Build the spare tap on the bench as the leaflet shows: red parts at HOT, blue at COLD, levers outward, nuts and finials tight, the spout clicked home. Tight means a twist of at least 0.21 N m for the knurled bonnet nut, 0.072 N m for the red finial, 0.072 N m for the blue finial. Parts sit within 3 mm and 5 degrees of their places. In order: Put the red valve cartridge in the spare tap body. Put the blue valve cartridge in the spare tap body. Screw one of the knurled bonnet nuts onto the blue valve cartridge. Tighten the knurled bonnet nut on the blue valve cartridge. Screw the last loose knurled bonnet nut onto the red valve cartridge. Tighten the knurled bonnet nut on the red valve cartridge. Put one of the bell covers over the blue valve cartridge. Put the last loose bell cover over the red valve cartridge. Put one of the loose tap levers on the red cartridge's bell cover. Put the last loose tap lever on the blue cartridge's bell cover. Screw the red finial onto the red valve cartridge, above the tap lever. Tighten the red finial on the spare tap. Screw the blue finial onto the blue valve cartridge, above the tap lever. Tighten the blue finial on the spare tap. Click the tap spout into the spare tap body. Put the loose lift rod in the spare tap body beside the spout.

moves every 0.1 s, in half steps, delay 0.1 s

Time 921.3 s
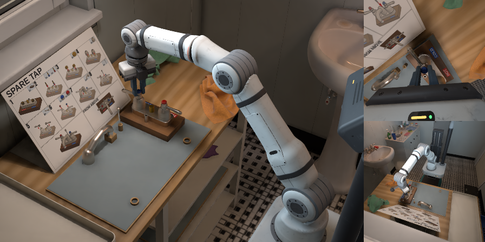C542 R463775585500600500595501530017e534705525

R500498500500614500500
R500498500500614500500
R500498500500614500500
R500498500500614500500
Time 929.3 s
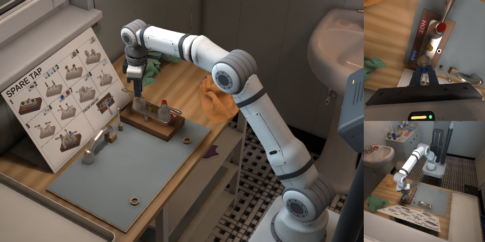C542 R462775585500600499489499401017e534705526

hold
R500500500500502500514
R500500500500500500510
hold
hold
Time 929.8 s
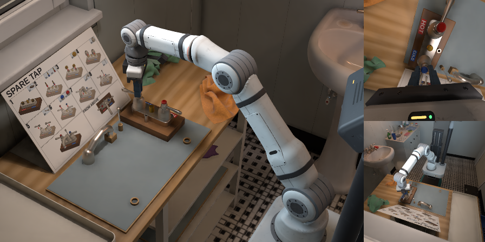C542 R462775585500600499488499401026e534705526

R502496500
R502480500
R498466496500496500516
R485464479500482500500
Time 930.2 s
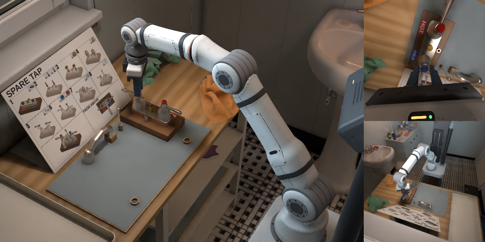C542 R463772585500600499488499401027e534705526

R471472460500470500500
R465486446500462500500
R462500442500462500500
R460510442500462500500
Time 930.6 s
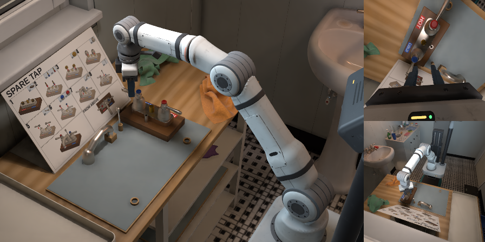C542 R457768577500600499510499401038e532704522

R458512443500462500500
R460516442500462500500
R460518442500462500500
R460520442500462500500
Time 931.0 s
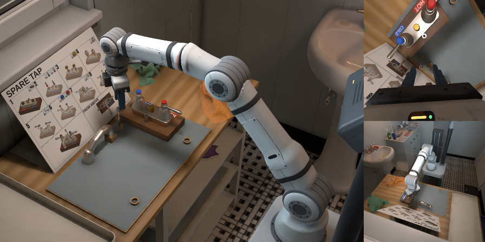C542 R448771565500600500537500407043e528705517

R460520444500462500500
R460522444500462500500
R460520444500462500500
R460522444500462500500
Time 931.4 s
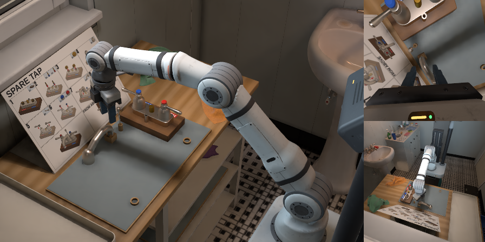C542 R440775553500600500561500421043e523707513

R462522444500462500500
R465522448500464500500
R467518454500468500500
R476516467500478500500
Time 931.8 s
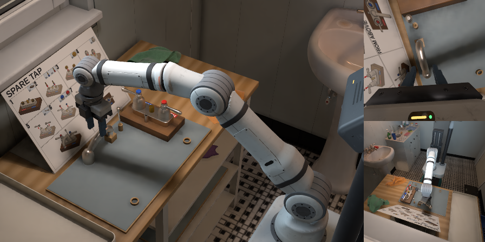C542 R432780542501600500580500440043e518709508

R485510479498486502500
R493502490498492502500
hold
hold
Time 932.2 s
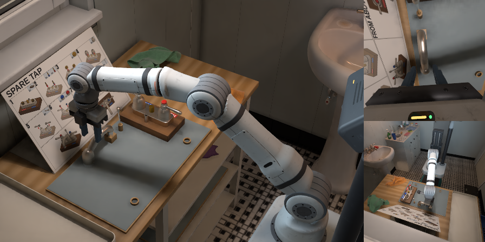C542 R429782538500600500585500448043e516711506

hold
R502508500
R502518498
R500532498
R500540498
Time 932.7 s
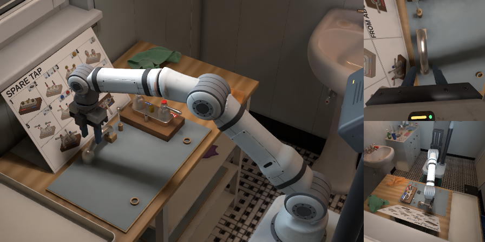C542 R429783538500600500585500448043e516711506

R500540500
R500532500
R500522500
R500512500
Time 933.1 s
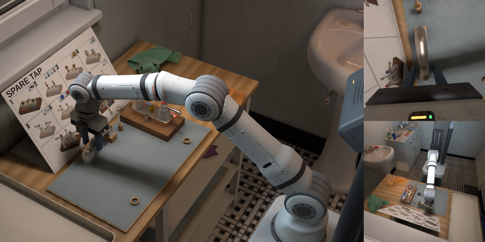C542 R429791538500600500585500448043e515713507

R502504500
hold
R500500500
R500500500500500500468
hold
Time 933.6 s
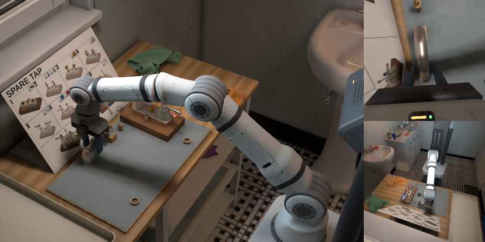C542 R429793538500600500585500448043e515713507

hold
hold
hold
hold
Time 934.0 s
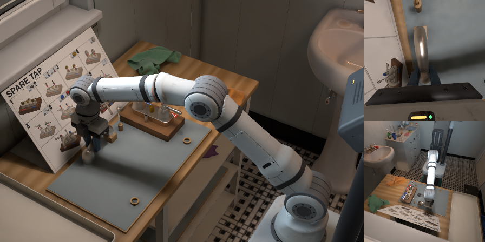C542 R429793538500600500585500448023e515713507

hold
hold
R500482500
R500462500
R504430504
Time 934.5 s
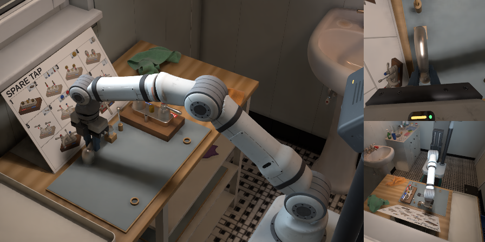C542 R429791538500600499585500448022e515713507

R511408509
R525398522
R540400538
R555414553
